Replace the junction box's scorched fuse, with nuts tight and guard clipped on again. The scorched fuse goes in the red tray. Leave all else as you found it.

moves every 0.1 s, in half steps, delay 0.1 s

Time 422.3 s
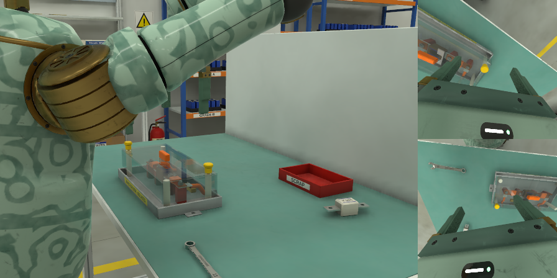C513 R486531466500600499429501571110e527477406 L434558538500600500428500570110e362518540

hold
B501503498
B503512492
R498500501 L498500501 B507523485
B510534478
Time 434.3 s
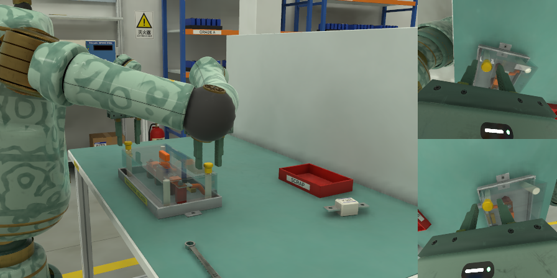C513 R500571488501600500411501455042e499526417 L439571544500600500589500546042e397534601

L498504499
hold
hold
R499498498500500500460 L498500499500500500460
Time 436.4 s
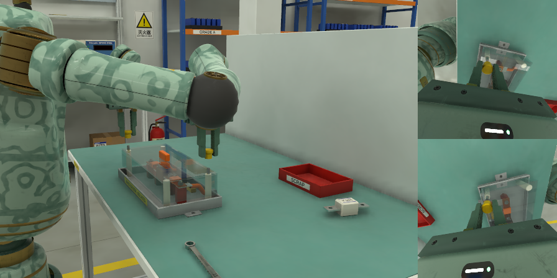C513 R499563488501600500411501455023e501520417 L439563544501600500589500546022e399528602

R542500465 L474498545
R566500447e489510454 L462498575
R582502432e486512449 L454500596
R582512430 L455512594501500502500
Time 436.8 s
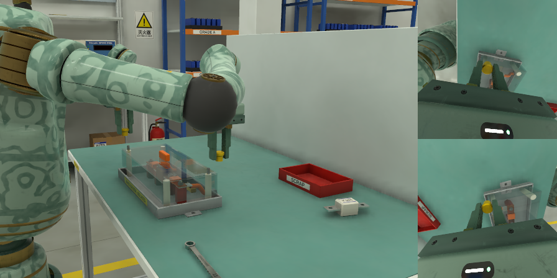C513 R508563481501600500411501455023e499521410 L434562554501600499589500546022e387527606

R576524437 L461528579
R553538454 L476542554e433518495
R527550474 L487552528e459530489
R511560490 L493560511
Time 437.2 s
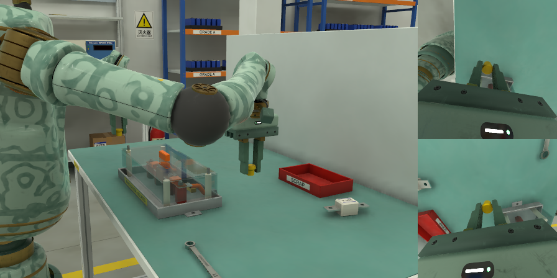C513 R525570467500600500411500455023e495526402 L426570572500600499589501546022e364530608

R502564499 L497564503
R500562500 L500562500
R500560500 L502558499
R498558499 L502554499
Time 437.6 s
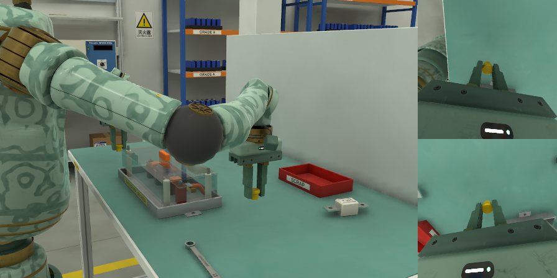C513 R526582466501600500411501455023e494532402 L425582573499600500589501546022e362535605

R498554499 L501548498
R498536499 L498532499
R498518499 L498516499
R498506499 L498506499
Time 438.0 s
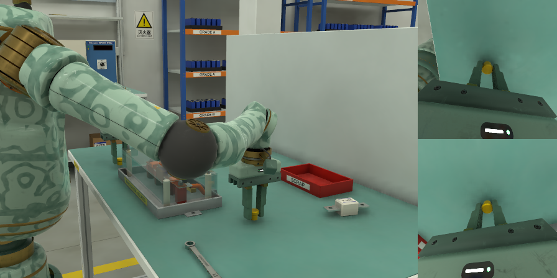C513 R526594466501600500411501455023e492537403 L425593573500600500589501546022e360541603

hold
hold
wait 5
R500500500500500500516 L500498500500500500516
hold
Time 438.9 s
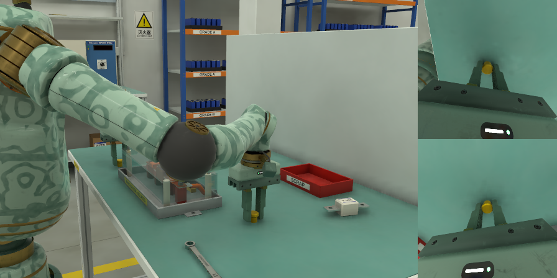C513 R525594466501600500411501455023e491538403 L425593573500600500589500546022e360541603

hold
hold
R498492499 L498484499
R500482500 L498460499
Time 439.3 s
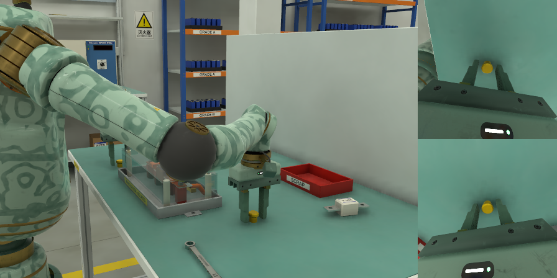C513 R526595466501600500411501455039e491538403 L425593573500600500589500546038e360541603

R502466501 L498430499
R500450500 L498398499e517452523
R500436500 L507386487
R499430498 L528392466
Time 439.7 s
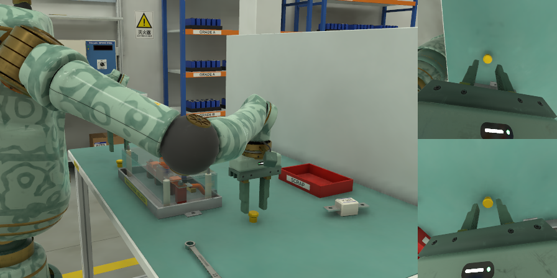C513 R526587467501600500411501455039e493534402 L425578573500600500589500546038e362533606

R494428492 L546416442500500500496
R485430486 L560448421
R473436476500502500504 L570472407499500502500
R463446468 L575484402e637494457
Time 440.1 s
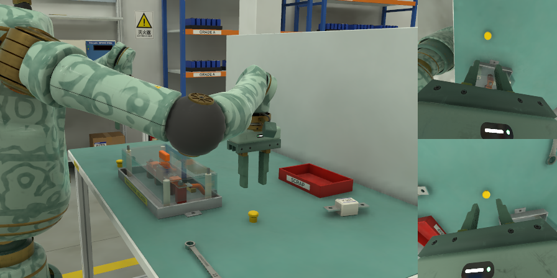C513 R524572465501600500411501455039e495526399 L434560561500600500589500546034e383525608

R455456459499500502500 L576488400e628498445
R450464454 L576490400e616494435
R450470456 L577488402e605490428
R453476459 L577486402e595490419
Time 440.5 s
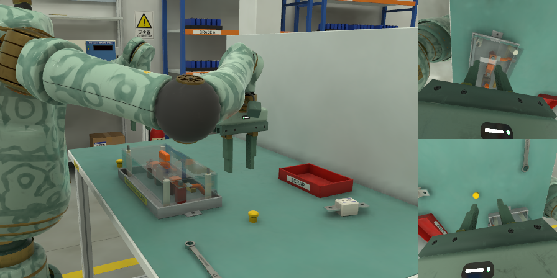C513 R513561456502600500411502455043e490517386 L453557537499600500589501546034e418522592

R462482463 L571494411e578498421
R472486472 L559506424e558510428
R480490482 L538522448
R488492491 L517536475
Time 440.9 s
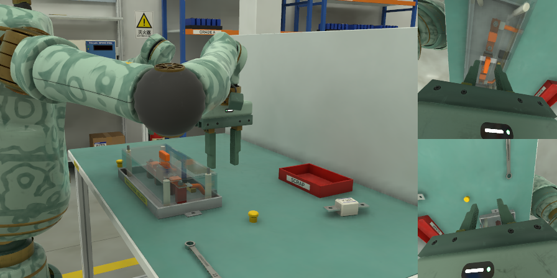C513 R506557449501600500411501455043e487515381 L466556520499600501589501546034e430521579

R491496496 L504534493
R495498497 L501522498
R497498497 L498510499
hold
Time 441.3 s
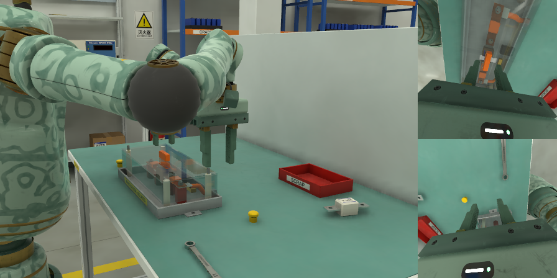C513 R505556447501600500411501455043e486514379 L469563517499600500589501546034e431527575

hold
L500500500
hold
hold
hold
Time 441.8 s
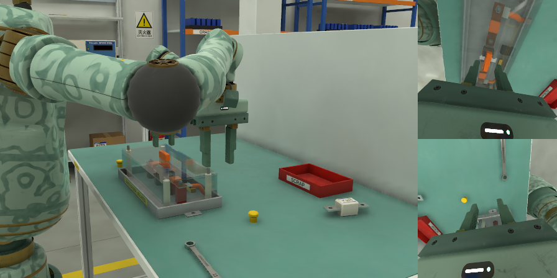C513 R505556447501600500411501455043e486514379 L468563517500600500589500546034e431528575

L501514498
L502530494501500498500
L502534494
L501530498e490534491
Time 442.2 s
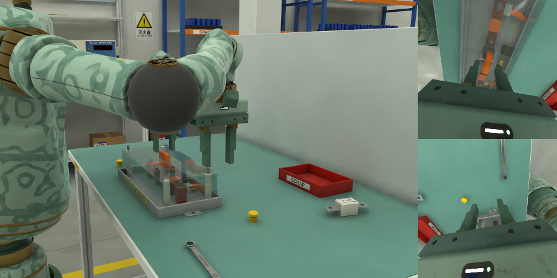C513 R505556447501600500411501455043e486514379 L469569516500600500589500546034e430532574

L500520500
L500512500
hold
hold
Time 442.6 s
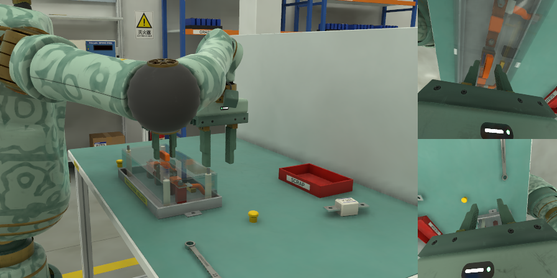C513 R505556447501600500411501455043e486513379 L469572516500600500589500546034e429536573

L498500499500500500466
hold
hold
hold
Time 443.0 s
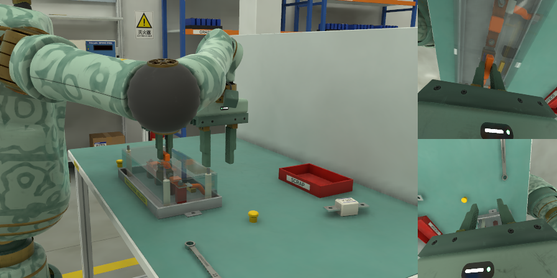C513 R505556447501600500411501455043e486513379 L469572516500600500589500546014e428536573

L500498500
L500490500
L500482500
L500476500
L500472500
L500464500
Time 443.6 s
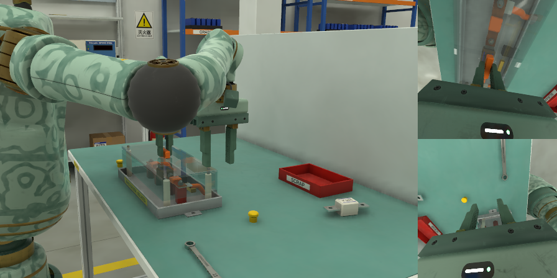C513 R505556447501600500411501455043e486513379 L469569516500600500589500546014e430532574

L498452499
L499444498e511458505
L499446498e510462503
L499462498e507470504
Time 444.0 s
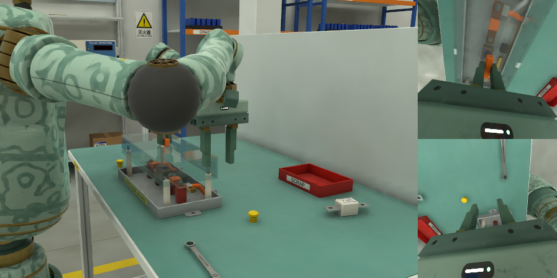C513 R505556447501600500411501455043e486513379 L469559516500600500589500546014e432523575

L500478500e503482503
L500488500e501492502
Le499496502
hold
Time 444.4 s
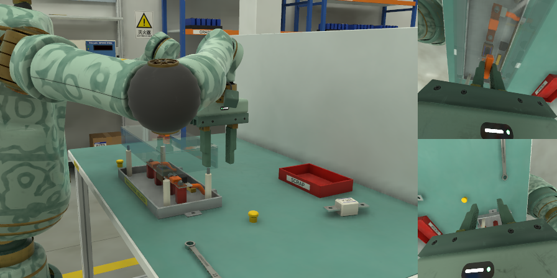C513 R505556447501600500411501455043e486513379 L469555516500600500589500546014e433521575

hold
L505476505
L517460515
L545468534
L572486556e502488501
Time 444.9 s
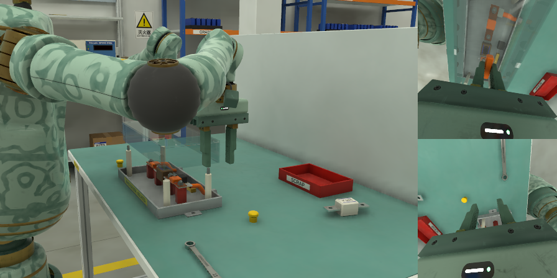C513 R505556447501600500411501455043e486513379 L471551517500600500589500546014e433517575

L590496569e506496493
L598496575
L598498575
L594502574
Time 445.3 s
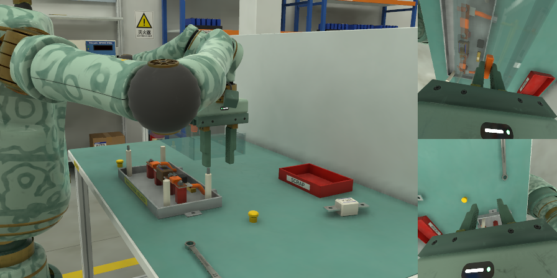C513 R505556447501600500411501455043e486514379 L490549531499600499589501546014e435516573

L577516561
L556534546
L529562524
L509584504
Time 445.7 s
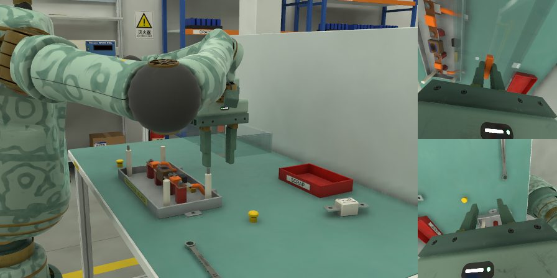C513 R505556447501600500411501455043e486514379 L508556546500600499589501546014e440519561

L501586498
L497576497500500500500e491550485
L495562497
L497548497
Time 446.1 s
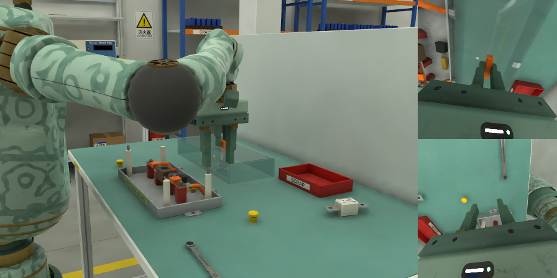C513 R505556447501600500411501455043e486514379 L509574546500600500589500546014e438529559

L499530498
L499516498
L499504498
hold
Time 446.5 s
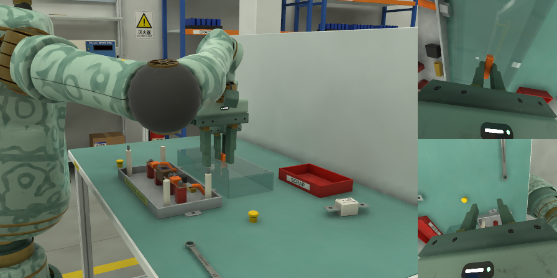C513 R505556447501600500411501455043e486514379 L509581545500600500589500546014e438531558

hold
L498500499500500500520
hold
hold
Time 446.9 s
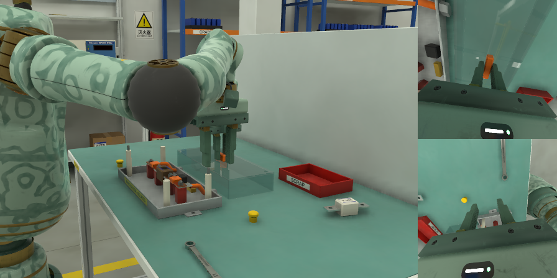C513 R505556447501600500411501455043e486514379 L509581545500600500589500546031e438532558

hold
R498500501500500500479 L500496500
R491500512500502500500 L501474498
R484502529500506500500 L497448497500504500500
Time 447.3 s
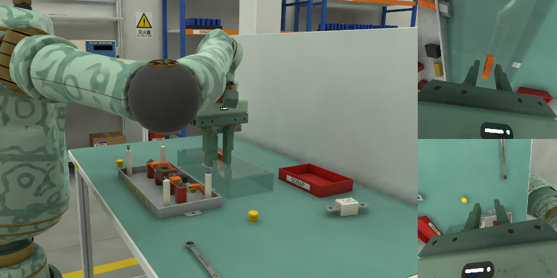C513 R504556448501600500410501456022e486514380 L509579545500600500589500546034e438531558

R473506547500512500500 L484430498500522500500
R465508563500516500500 L468430498500546500487
R459510572500520500500 L451454498499570502500
R455510577500520500500 L436482498499588502500e468516552
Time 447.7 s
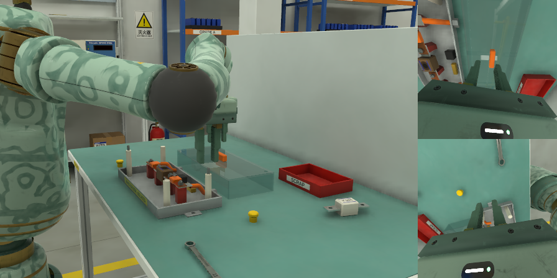C513 R498558459501600500406501465022e491515387 L504566545501600500597499523021e437529563

R457510578500520500500 L433496497499594502500e461508562
R457510578502520499500 L431500494499596502500e463504556
R459510578502518501500e521512584 L430502492499596502500e464502551
R462510581502518501500 L430502490499596502500e466504545
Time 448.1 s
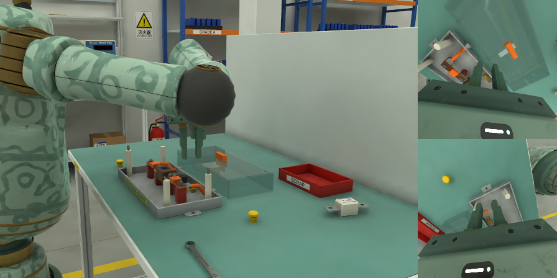C513 R489561477501600500402501480022e498516404 L489565544501600500588499453021e429531575

R460512581500520500500 L432502493499596504500e467502541
R459512578500520500500 L431502494499596504500e465500538
R457512578502520501500 L431500494499596502500e464502534
R458514576502518499500 L429500494499596502500e464500534
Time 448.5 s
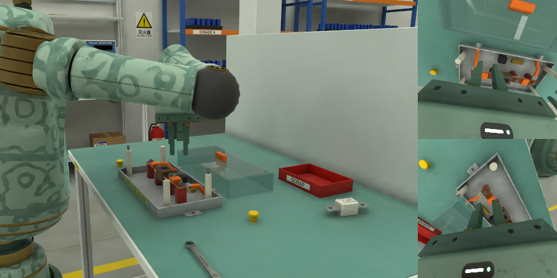C513 R480564495501600499400501495022e502518424 L475565544501600500534500406021e421532584

R468522560502514499500 L429500496499596502500e465500532
R479532542502510501500 L431502496499594502500e463500530
R491538520 L441520495499578504500
R498540506502502501500 L457538497499558504500
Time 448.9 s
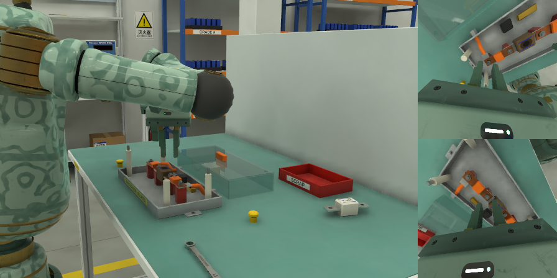C513 R474569507501600499400501505022e500520439 L461566543501600500465501406021e413532591

R502532501 L478544498499532502500e477532502
R500518500 L492540498500512500500e486522498
R501508498 L498528499
R499504498 L498514499
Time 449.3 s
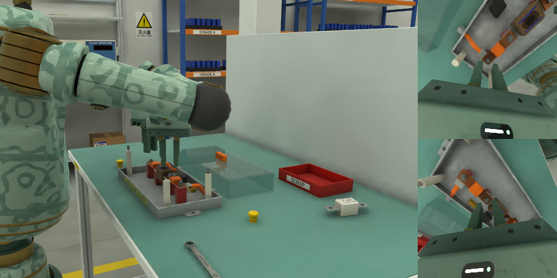C513 R474576507501600500400501505022e499526440 L457575543500600500446500416021e408539592

hold
hold
R500500500
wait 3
R500508500 L501508498
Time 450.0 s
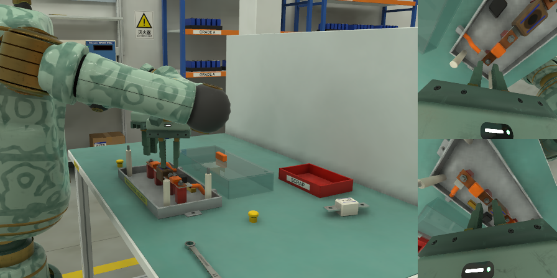C513 R474576507501600500400501505022e499526439 L457576543500600500446500416021e407541591

R500518500 L501518498
R501522498 L501522498
R499520498 L499520498
R501516498 L499516496
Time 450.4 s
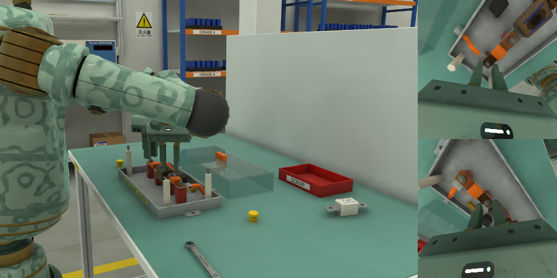C513 R474580507501600500400501505022e498529439 L457579542500600500446500416021e406543590

R501510498500500500479 L499512496500498500479
R501506498
L500500500
hold
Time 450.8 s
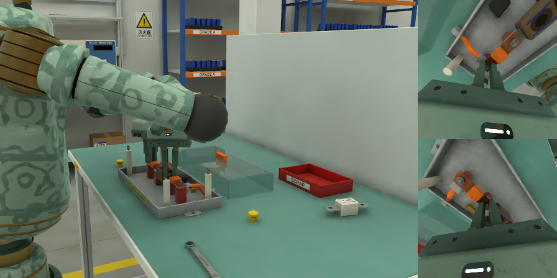C513 R474582507501600500400501505013e497530438 L457582542500600500447500415012e406545589

R500500500500492500500 L499500498500496500500
R498500499500454500500 L499500498500468500500
R498500499500416500500e492524500 L499500498500438500500
R498500499500398500500 L499498498500426500500
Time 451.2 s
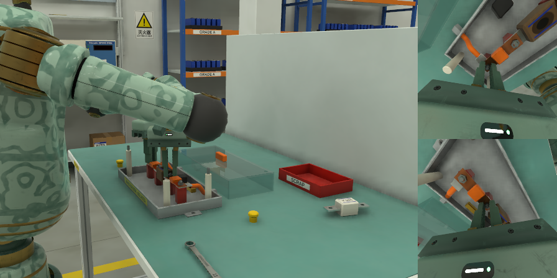C513 R474582507501600500401501490012e497531438 L457582542500600500456500410012e406545590

R498500499500394500500 L499498498500426500500e502486507
R500500500500394500500 L499498498500426500500
R500500500500394500500e487528501 L499498498500424500500
R500500500500396500500 L499498498500424500500
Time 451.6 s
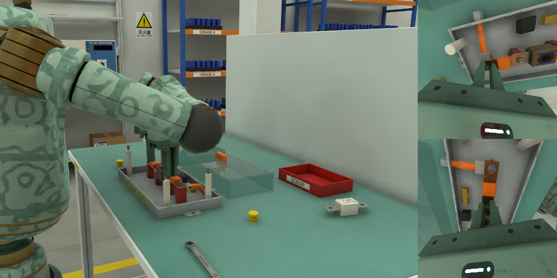C513 R474582507501600500438501422012e495536438 L456582542500600500511500401012e407541592

R498500499500396500500e485528500 L499498498500424500500
R498500499500394500500 L498500499500424500500
R498500499500394500500e483528502 L498500499500426500500e500490506
R499500498500394500500 L499500498500426500500
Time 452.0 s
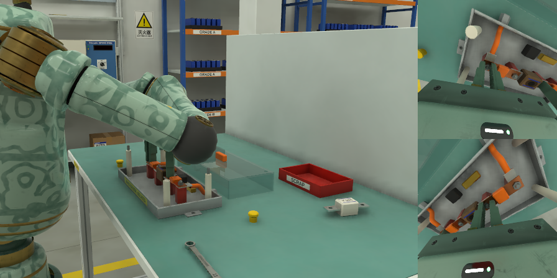C513 R475582507500600500514500401012e492542439 L456582542500600500565500424012e408537593

R499500498500394500500 L499498498500424500500
R499500498500396500500e492514500 L499498498500424500500
R498500499499396502500e498504499 L499498498500426500500
R498500499499394502500e500500500 L501498498500426500500
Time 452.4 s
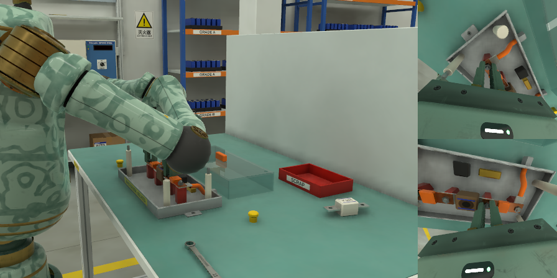C513 R475582507500600500582500442012e489547439 L456582542500600500596500472012e408533595

R498500499500394500500e502498499 L501500498500426500500
R498500499500394500500e502498499 L501498498500426500500
R498500499500402500500 L501498498500430500500
R498500499499440502500 L501498496500458500500
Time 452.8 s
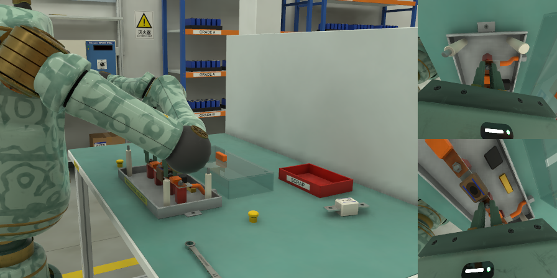C513 R475582507500600500598500520012e490546439 L456582541500600500596500529012e409530596

L501498498500486500500
R498500499500498500500
hold
R498500499500500500514 L501498498501502498515
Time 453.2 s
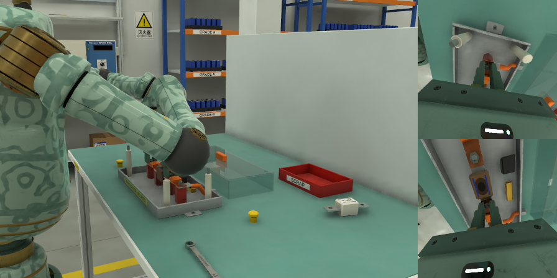C513 R475582507499600499589501545012e489547439 L456582541500600500588500547012e410529596

R498500499500500500505 L501498496501502498505
R499496498500508500500 L499498498500508500500
R501486498500550500500 L498488499500550500500e496508499
R500476500500594500509 L498476501500594500509e496510499
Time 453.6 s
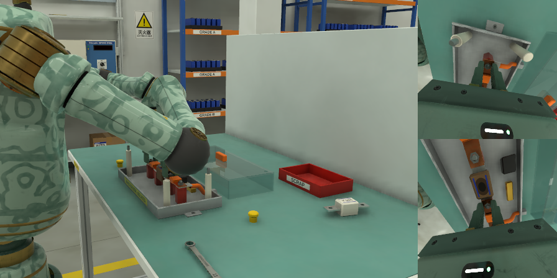C513 R474582507499600499590501543017e489547439 L456582541500600500590500544017e410529596

R500480500500614500500 L498480501500614500500e497512497
R500488500500616500500 L500490500500616500500e498520493
R500494500501616498500 L501496498500616500500e498524491
R500498500500616500500 L498498499500616500500
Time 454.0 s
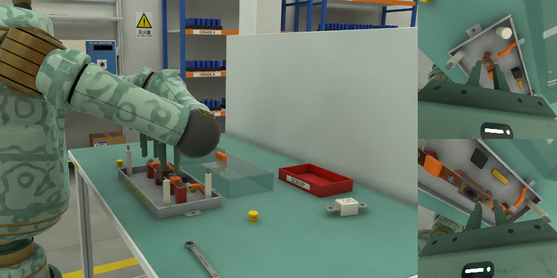C513 R475578507499600500594501465026e494537439 L456578541500600500594500467026e409532595

R500498500502616501500 L500498500500616500500e495528488
R498498499500616500500 L500498500500616500500
R499500498500616500500 L499500498500616500500
R500500500500616500500e508474500 L499500498501616498500e496532484
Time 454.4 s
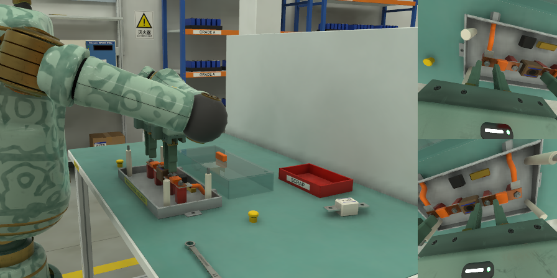C513 R475578507500600501531501405026e497530439 L456578542499600499533500405026e408538593

R500498500500616500500 L500500500501616498500
R500500500500616500500 L500502500502616501500
R500510500500616500500 L500510500502616501500e496518491
R500520500500608500500 L498518499500608500500e491518494
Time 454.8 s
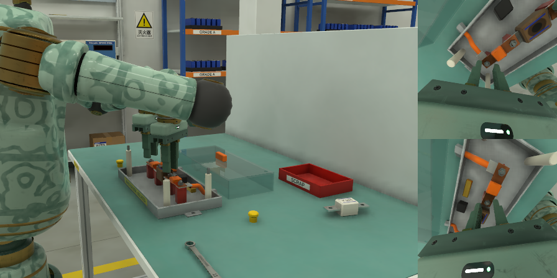C513 R475578507501600501445501416026e499523439 L457578542500600500446500416026e407544589

R498518499500566500500 L498518501500566500500e491516494
R498512499500522500474 L500512500500522500474
hold
hold
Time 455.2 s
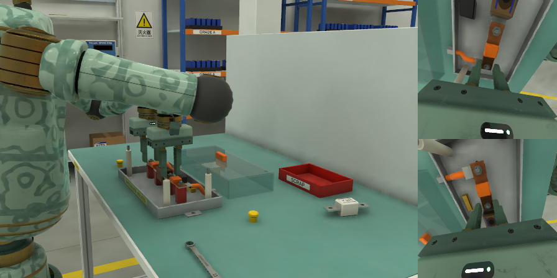C513 R474582507501600500411501455018e500522439 L457581542500600500411500454026e405547588

hold
R498500499500492500500 L498500499500492500500
R498500499500450500500 L498500499500450500500
R498500499500406500500e495526497 L498500499500406500500
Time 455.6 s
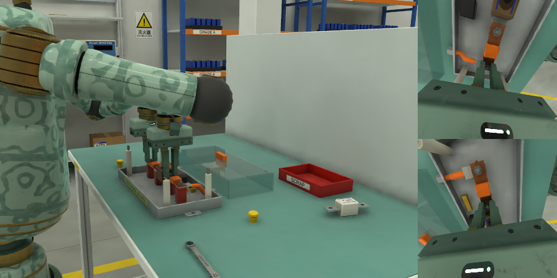C513 R474582507501600500412501453013e500522439 L457582542500600501412500452012e406547588

R500498500500386500500 L498500499500386500500
R500498500500382500500 L498500499500382500500e505476514
R498498499500384500500 L498500499500384500500
R498498499500384500500e490528497 L499500498500384500500
